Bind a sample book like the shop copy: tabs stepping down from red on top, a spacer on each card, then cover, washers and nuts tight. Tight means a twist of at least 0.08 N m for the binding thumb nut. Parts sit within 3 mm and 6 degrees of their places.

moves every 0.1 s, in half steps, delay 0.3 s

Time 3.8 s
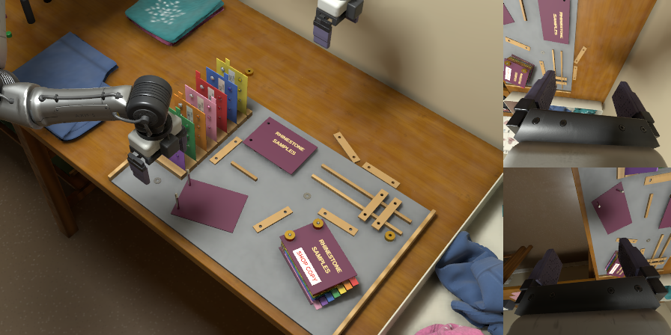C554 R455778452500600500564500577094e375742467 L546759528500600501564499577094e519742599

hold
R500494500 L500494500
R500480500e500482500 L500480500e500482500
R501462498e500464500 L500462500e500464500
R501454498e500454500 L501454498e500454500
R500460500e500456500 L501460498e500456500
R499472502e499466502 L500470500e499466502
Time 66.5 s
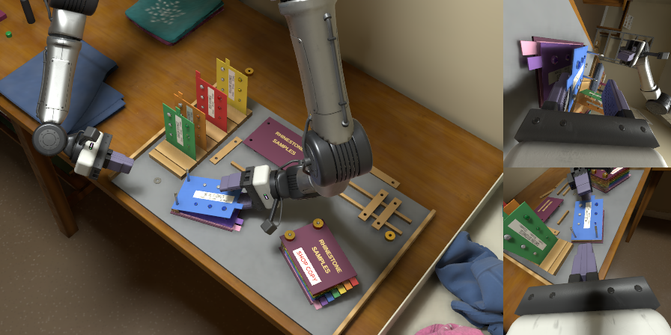C554 R434810472592538487486500401000e406738537 L487822462407536507465407512056e537732424

hold
L519494499499500497500
L539486497499502495500
L565480496496504491500
L582478494495506485500
L606486497491512472500e545454466
L624494498485518459470e546448464
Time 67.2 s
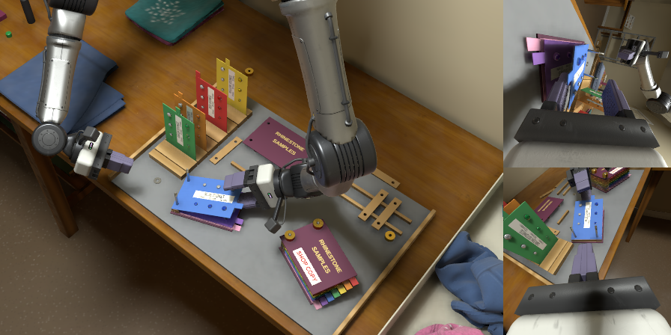C554 R434810472592538487486500401000e406738538 L490821462408538507463408512056e539730423

L633504501482522448500
L639512507479524440500
L645518510479524437500
L646520511479524437500e529474494
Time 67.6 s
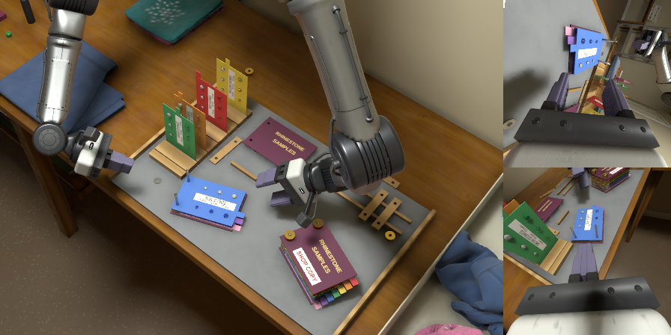C554 R434810472592538487486500401000e407738537 L512818461418556511447418522056e549721416

L641520508479526437500e521486500
L632518507479526440500e518494508
L615512504483522446500
L594508501485518454500e502508508
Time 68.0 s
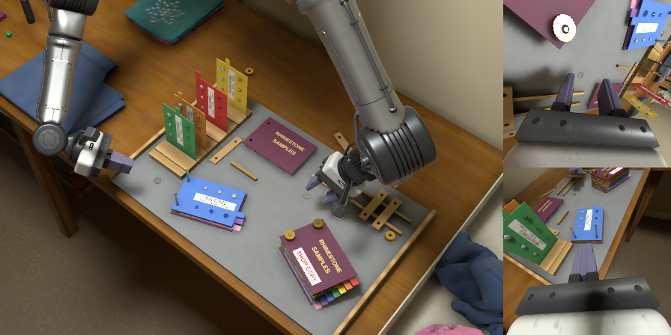C554 R434810472592538487486500401000e406738537 L542821463452587511424453544036e558713413

L560504496489512468500e503506506
L538500499492508482500e508502507
L519498499495504493500
hold
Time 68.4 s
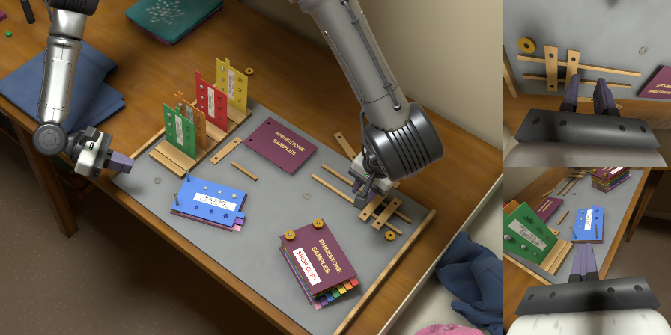C554 R434810472592538487486500401000e406738537 L566824464490599504421490561026e560712415

hold
hold
hold
hold
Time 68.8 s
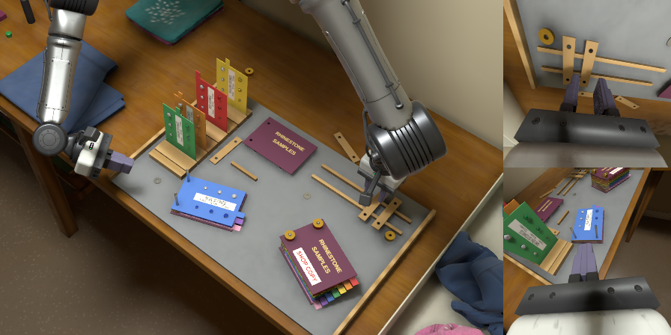C554 R434810472592538487486500401000e406739538 L572823464499600500423499564026e562712416

hold
L498510499
L498522496
L497540498
L498554499
L500552500
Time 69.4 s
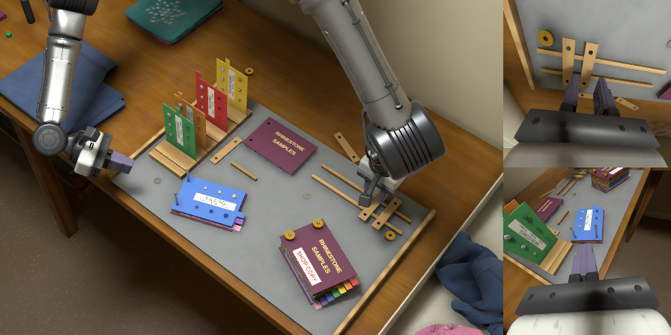C554 R434810472592538487486500401000e406739538 L572825464499600500423499564026e561713416

L500536500501498498500
L500516500
hold
L500500500
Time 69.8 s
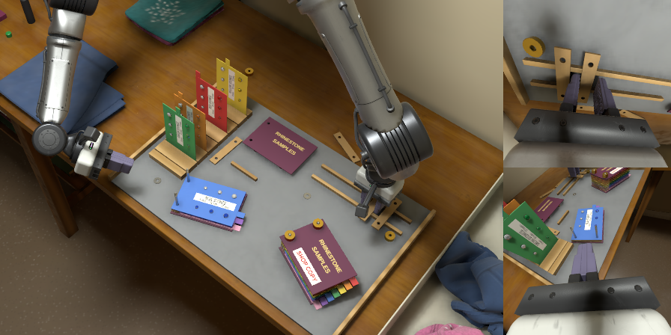C554 R434810472592538487486500401000e406739538 L571835463499600500423499563026e559719421

L500500500500500500474
hold
hold
hold
hold
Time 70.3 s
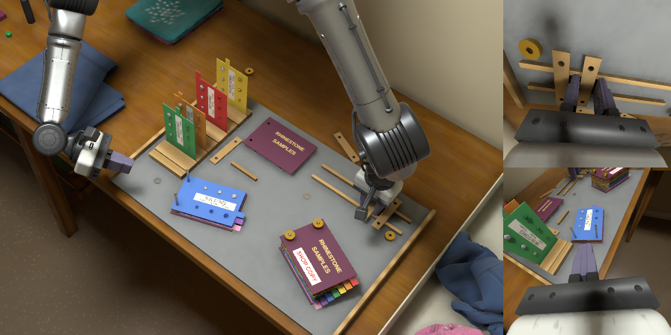C554 R434810472592538487486500401000e406739538 L571836463499600500422499563026e558721422

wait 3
L498486499
L491472499
L462464501
L425462505500498500500
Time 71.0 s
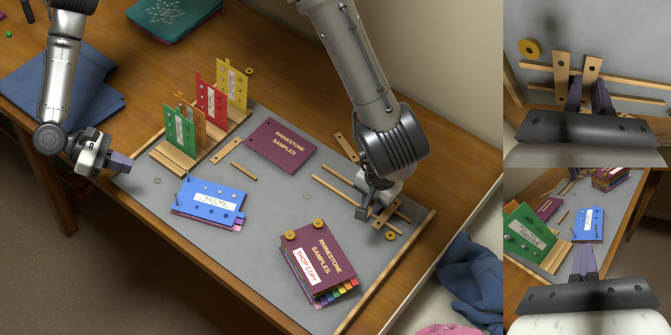C554 R434810472592538487486500401000e406739538 L571836463499600500422499563019e558721422

L394466508500494500500
L380470507500488500500e454500468
L373474508500486500500e446506473
L371478507500486500500e445510480
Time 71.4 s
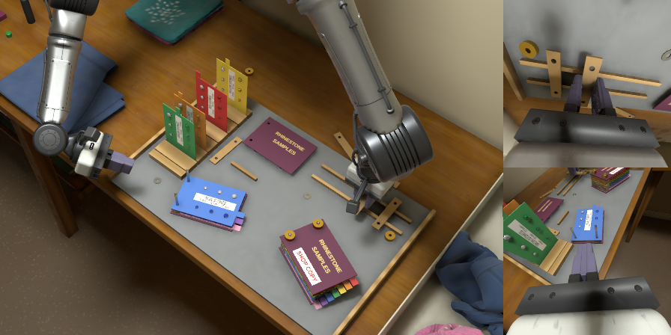C554 R434810472592538487486500401000e406739538 L563829464499600500422499562019e557717417

L370480508499486502500e444512486
L370480506499484502500
L370480508500484500500
L370482508500486500500
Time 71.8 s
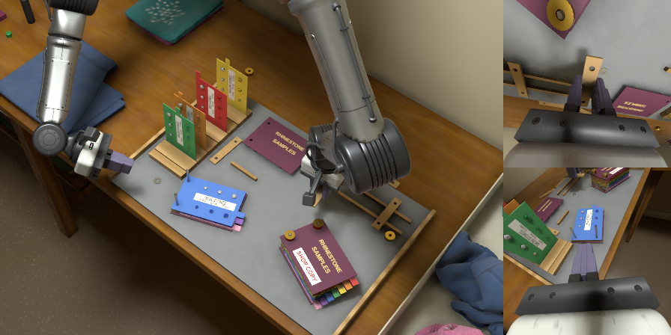C554 R434810472592538487486500401000e406739538 L537823465500600500416500555019e547717411

L372486509500486500500
L373490508500484500500
L374488506500484500500
L376488507500486500500
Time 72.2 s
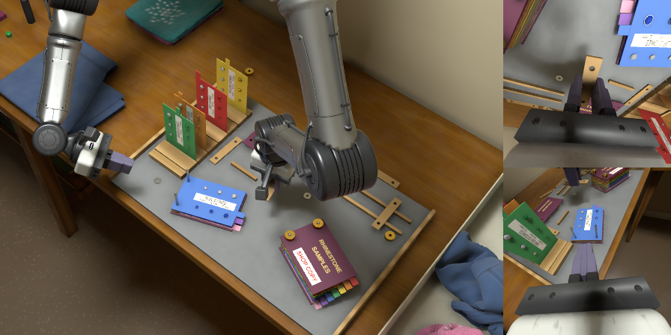C554 R434810472592538487486500401000e407738537 L510819467499600500411499545019e534721409

L374490510500488500500e414516513
L379496513500492500500e413514519
L401506512500496500500e427514522
L429516510e447512525
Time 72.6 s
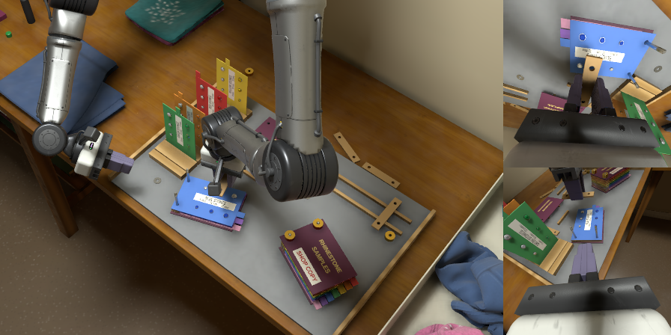C554 R434810472592538487486500401000e407738537 L483817468500600500406500535019e518725411

L460522505
L485522503
L500514500
hold
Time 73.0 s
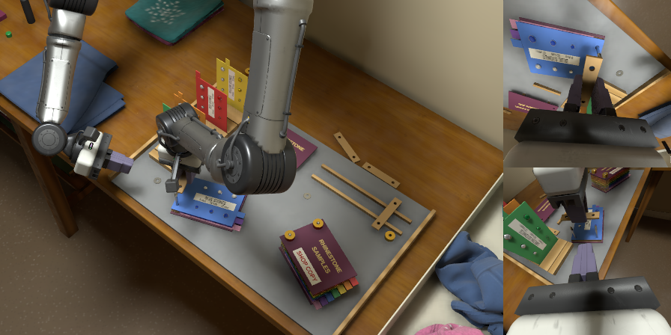C554 R434810472592538487486500401000e406739538 L462818471500600500405500531019e502728415

hold
hold
L500500500
hold
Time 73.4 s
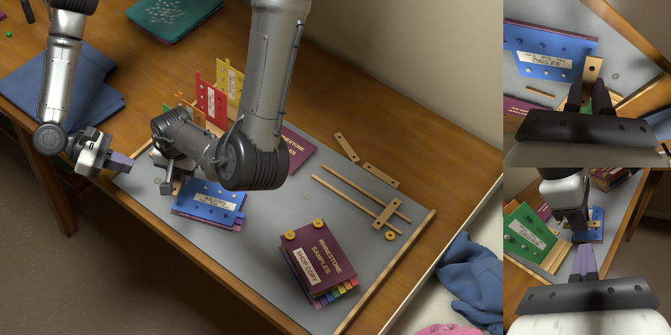C554 R434810472592538487486500401000e406738537 L460821471500600500405500531019e501729417

hold
L500502500500498500500
L501506498
L501508498
L499510497
L499514497
L500514500
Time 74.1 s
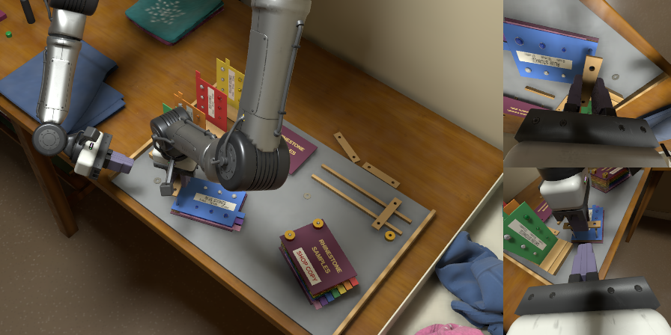C554 R434810472592538487486500401000e406738537 L460821471500600500405500531019e501729418

hold
L502502501
hold
hold
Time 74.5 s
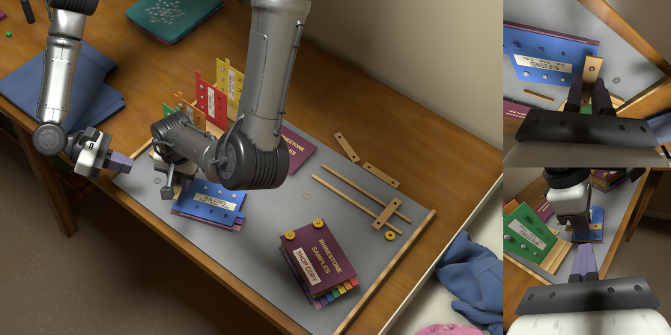C554 R434810472592538487486500401000e406738537 L460824470500600500405500531019e501730419

L499512502
L500526500
L501538503
L501540503
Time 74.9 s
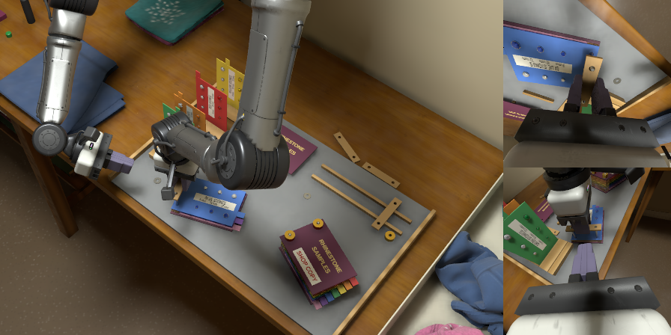C554 R434810472592538487486500401000e406738537 L460824471500600500405500531019e501730419

L500532500
L498520499
L499510497
hold
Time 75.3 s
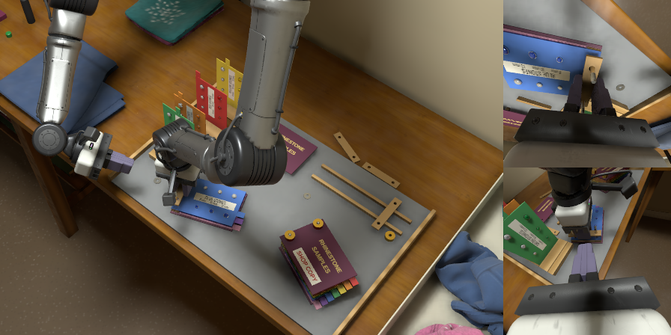C554 R434810472592538487486500401000e406738537 L460831471500600500405500531019e500733423

L500500500
hold
L500500500500498500514
L500500500500498500510
L500500500500500500500
hold
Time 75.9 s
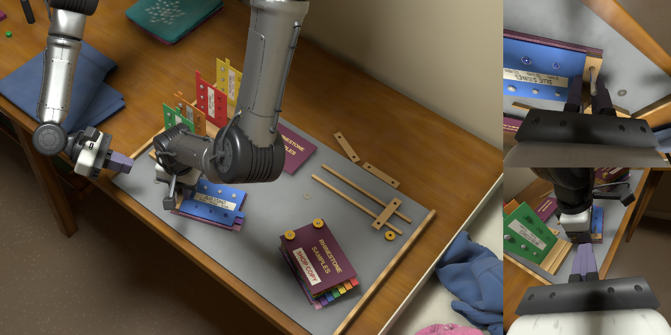C554 R434810472592538487486500401000e406738537 L460834471500600500405500531019e499734424

hold
hold
hold
hold
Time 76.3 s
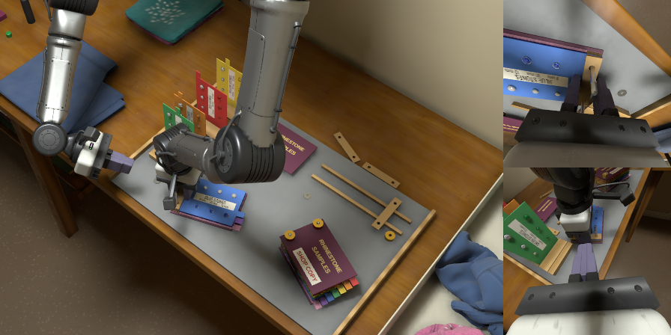C554 R434810472592538487486500401000e406738537 L460834471500600500405500530029e499734424

L500484500
L500462500500498500500
L500436500498490499500
L501418505497478501500
L501408514495458501500
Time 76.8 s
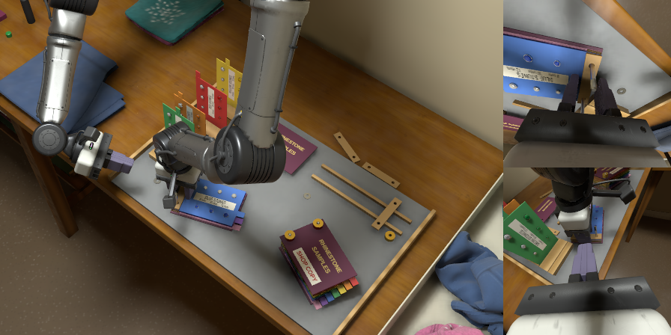C554 R434810472592538487486500401000e406738537 L460832471499600500405500530029e500733424

L501408522493442500495e527496490
L502414536493436500500
L501420547493434500500
L501432563493434500505
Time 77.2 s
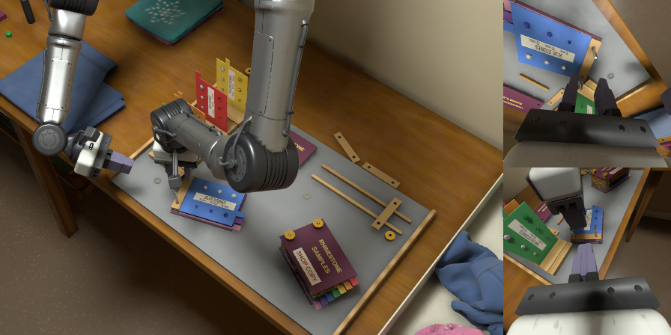C554 R434810472592538487486500401000e406738537 L461814473499600497400500508029e504730418

L497444572492434502500
L491454583490434501500
L488462585493436500500
L485470582495446501500
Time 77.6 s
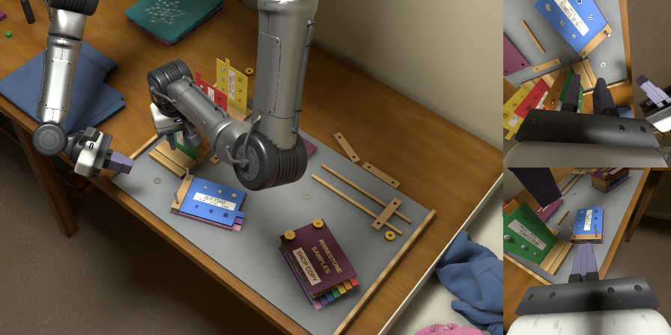C554 R434810472592538487486500401000e406738537 L461798483501600492408498462024e508734422

L488478569496460500500
L492486551496478500500
L493492533498492499500
L498496515500498500500
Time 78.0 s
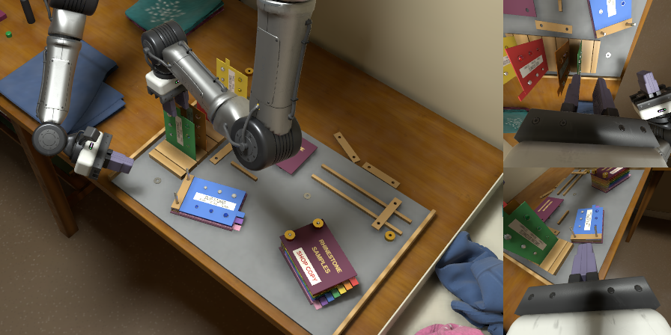C554 R434810472592538487486500401000e406738537 L458791501505599488432495427024e507743440

L500500504
hold
hold
hold
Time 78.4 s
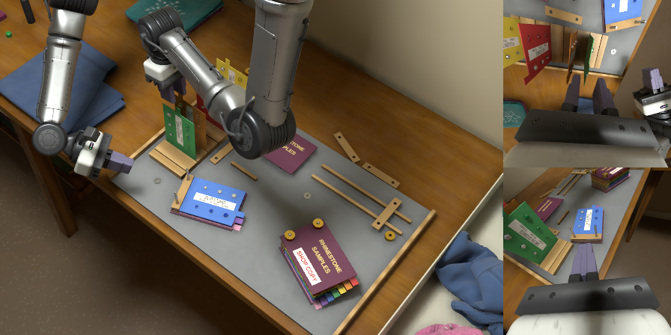C554 R434810472592538487486500401000e406738537 L457789507506599487437494422024e505745449

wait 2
L502508497
L501520494500498500500
L503538490e503498490
L504550489
L505562487
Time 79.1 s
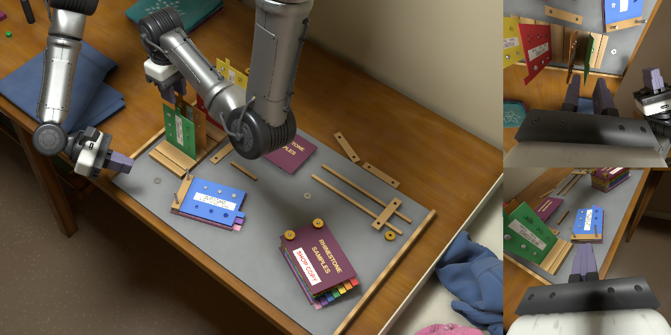C554 R434810472592538487486500401000e406738537 L457790507506599488437494423024e505745448

L507566492500500500476
L505552496
L502530497
L499512497
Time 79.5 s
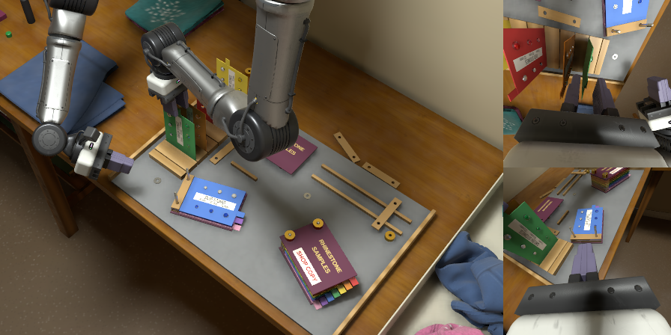C554 R434810472592538487486500401000e406738537 L458800504506599487438494422024e506745447

hold
L500500500
hold
hold
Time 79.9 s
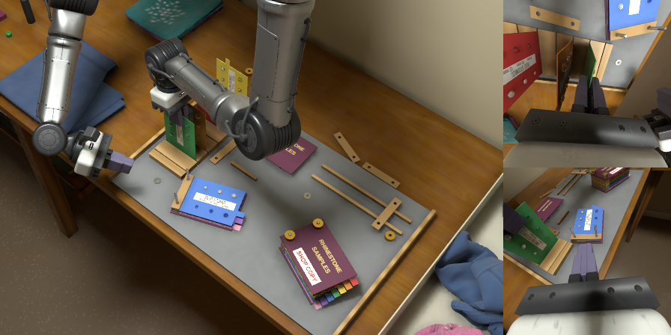C554 R434810472592538487486500401000e406738537 L459808503506599487438494422002e507745448

L500482500
L502462501
L505440499498504508500
L511428493496512519500
L524432479491524532500
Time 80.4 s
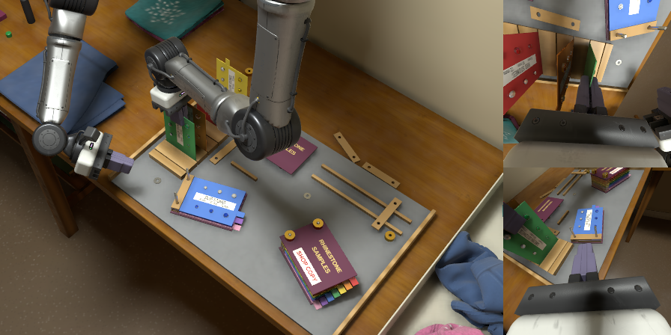C554 R434810472592538487486500401000e406738537 L459806504506599487437494422001e507745448

L534448464486534545500
L542468448484540551500e547462414
L543486437483542553500e556452408
L544504433485542554500e563446412
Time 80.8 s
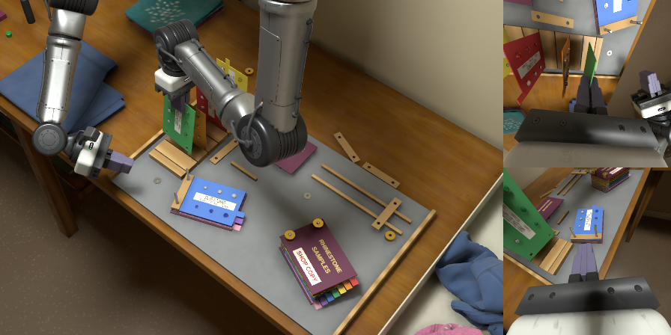C554 R434810472592538487486500401000e406738537 L461793502492598484432483429001e511743441

L544518435485542554500e566444425
L543528434485542554500e561446438
L542536436482542554500e553452452
L539540437483542553500e538464466
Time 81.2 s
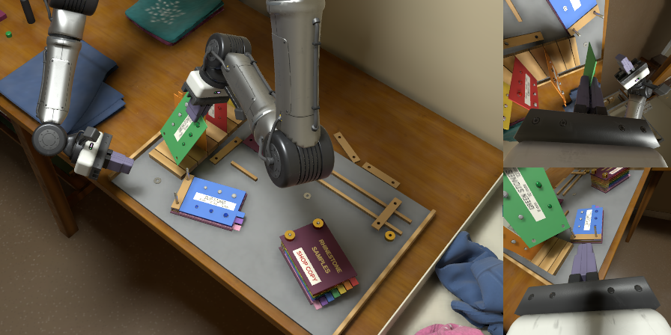C554 R434810472592538487486500401000e406738537 L470789489451585482428449454001e522734423

L537544440485542554500e533476482
L533548443485542554500e523494500
L534552453484540551500e511512518
L529556461489532540500e499524530
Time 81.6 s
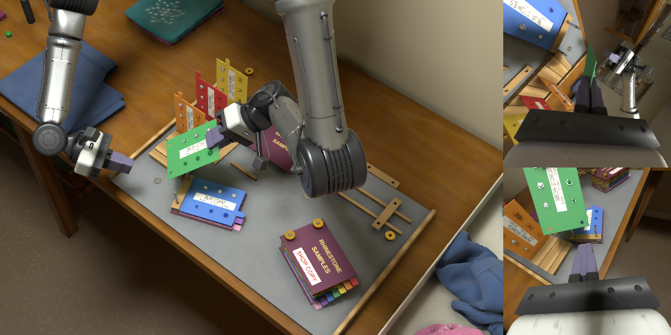C554 R434810472592538487486500401000e406738537 L479796476419558494444419482001e533724413

L520556470493522528500e487532534
L510544483495512516500
L504530493
L501516498
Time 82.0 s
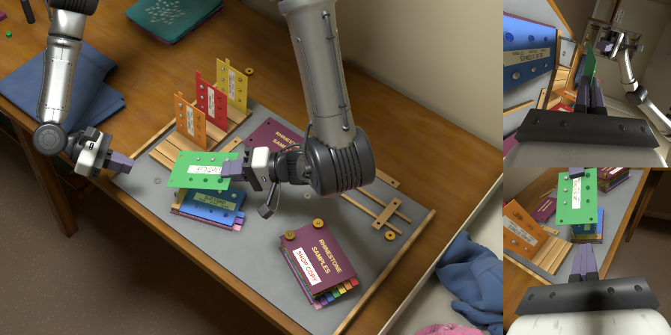C554 R434810472592538487486500401000e406738537 L485807465405526515474404503001e536726415

hold
hold
hold
hold
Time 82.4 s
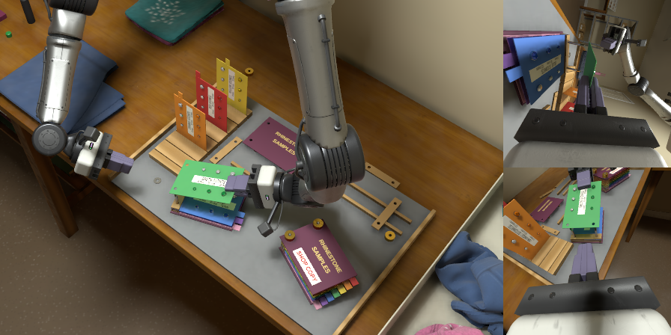C554 R434810472592538487486500401000e406739538 L487815463404520520481402506001e534730420

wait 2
L501504498
L500508496
L500514496
L499520497499500497500
L497526501497500489500
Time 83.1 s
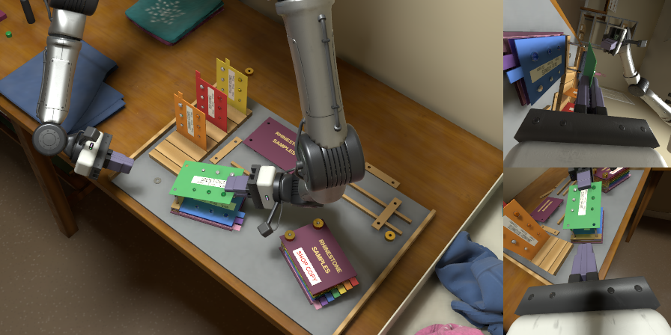C554 R434810472592538487486500401000e406739538 L487815462404520519481402506001e534730420

L496526502494500483500
L495520501494500483500
L496514502496500486500
L497508501498500492500
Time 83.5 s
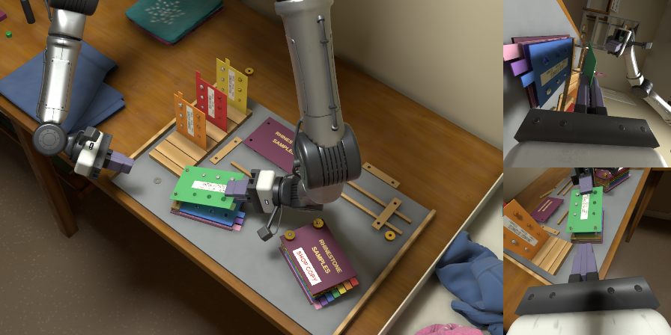C554 R434810472592538487486500401000e406739538 L487819462405523519478403507001e532732422

hold
L500500500
hold
L500500500500500500540
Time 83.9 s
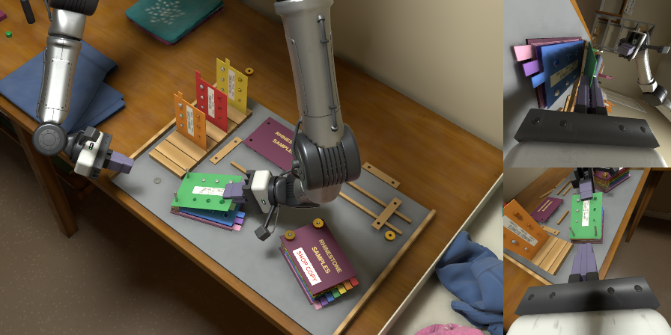C554 R434810472592538487486500401000e406739538 L486822462407533518468406510001e532732421

L500500500500500500540
L500500500500500500540
L500500500500502500540
L500500500500502500540
L500500500500500500540
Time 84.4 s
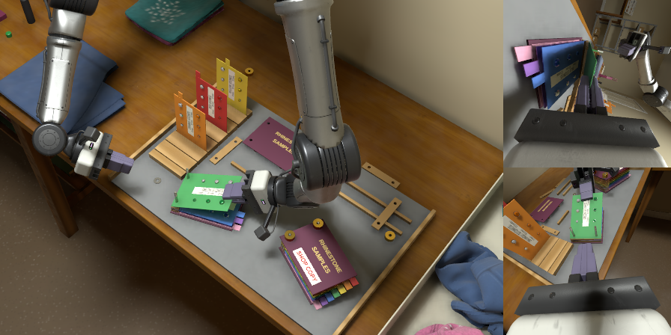C554 R434810472592538487486500401000e406739538 L486822462408534518468406510003e532731421

hold
hold
hold
hold
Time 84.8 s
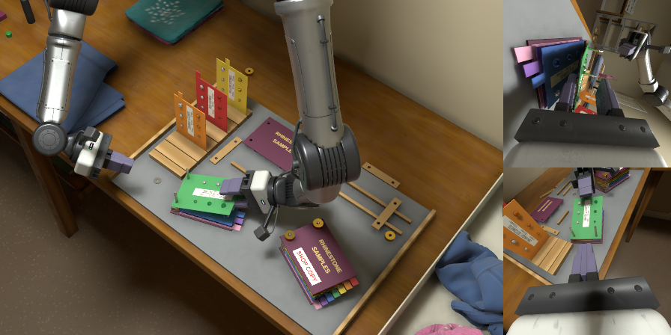C554 R434810472592538487486500401000e406739538 L486822462408534518468406510039e532731421

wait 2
L516494496498500499500
L533486491498502496500
L556482486496504491500
L571480485494504487500
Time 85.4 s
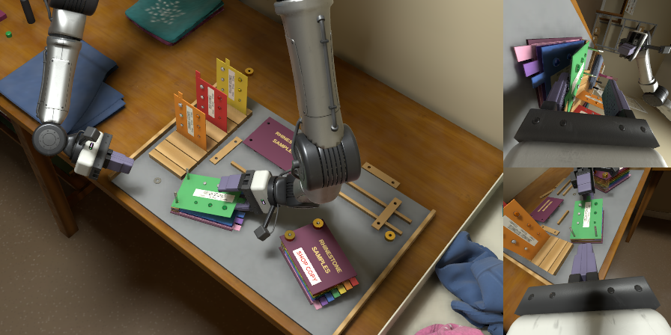C554 R434810472592538487486500401000e406739538 L486822462408534518468406510056e532731421

L592482489490506481500
L609486491488510470480e567448472
L623494495481514457500
L633500498477518448500
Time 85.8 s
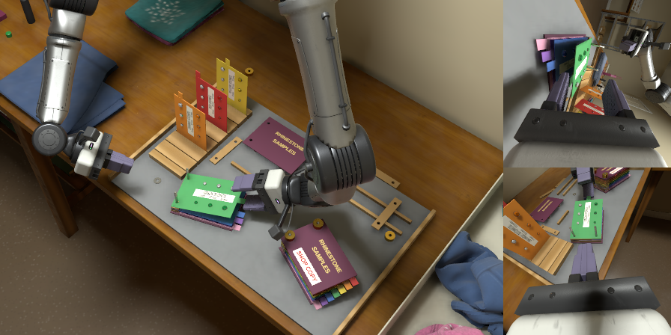C554 R434810472592538487486500401000e406739538 L496819460410540519463408514056e539726417

L634504504475520444500
L637508507475522444500
L638514506476522442500e532472497
L636518500474520441500
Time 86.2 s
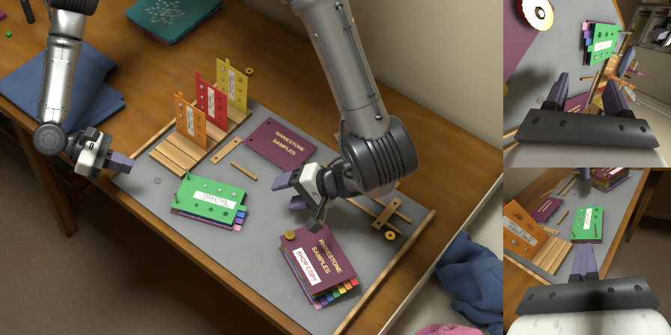C554 R434810472592538487486500401000e406739538 L522817459428566520440426529056e552714411

L632520495475520444500e519496511
L627520497475518447500e513506514
L610516494481514457500e512510519
L586512495486512469500e512508519
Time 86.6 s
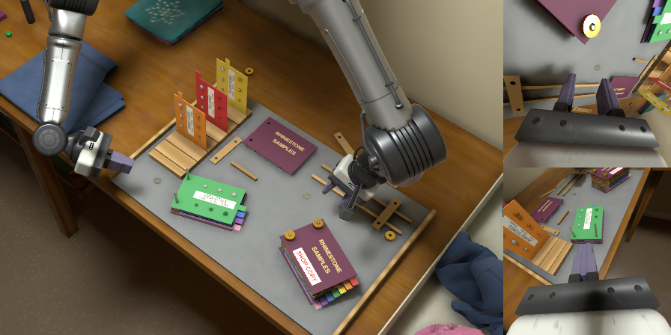C554 R434810472592538487486500401000e406738538 L550820459465593513422463551036e560708410

L560508493491506483500
L535506495495502493500
L516504496
hold
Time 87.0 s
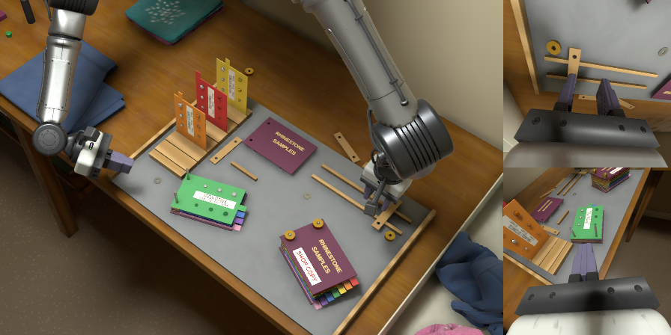C554 R434810472592538487486500401000e407738537 L574823458496600502422496562036e563709414

hold
hold
hold
hold
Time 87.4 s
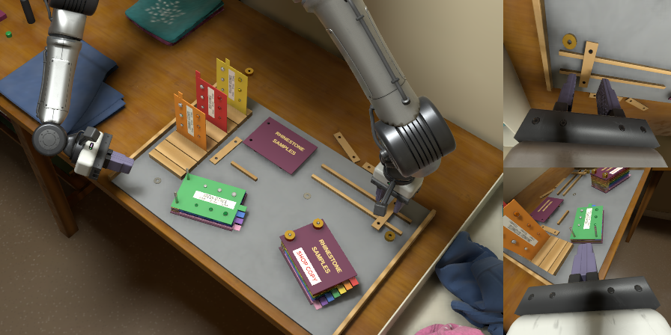C554 R434810472592538487486500401000e407738537 L579824458499600500422499563036e564710415

hold
L499508497
L499520495
L499540497
L502554501500502500500
L501550503
L501534498
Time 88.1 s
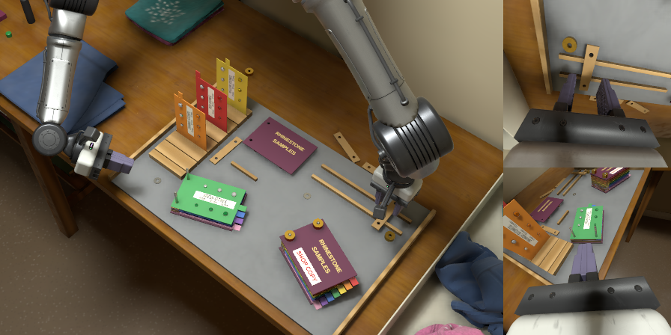C554 R434810472592538487486500401000e407738537 L579826457499600500422499563036e564711416

L499518497
hold
L500500500
L501498498500500500464
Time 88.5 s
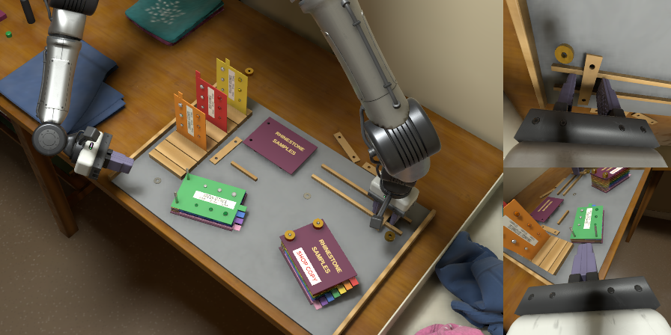C554 R434810472592538487486500401000e407738537 L579836457499600500423499564036e562718422

hold
hold
hold
hold
